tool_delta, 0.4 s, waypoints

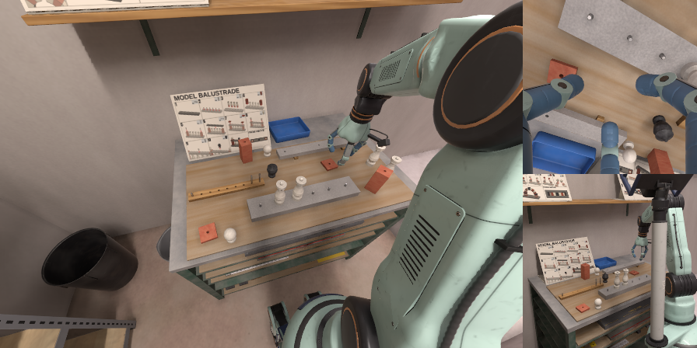R 280 442 461, 0 100 5, -98 1 -21, 54, tips 0 -35 147, 30 17 146, -31 18 147. Base. Head -14 50. Camera 646, 0 77 64, 100 0 0

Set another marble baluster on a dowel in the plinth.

R453344516503500507501t500500500i500500500m500500500 B500500500 E500500
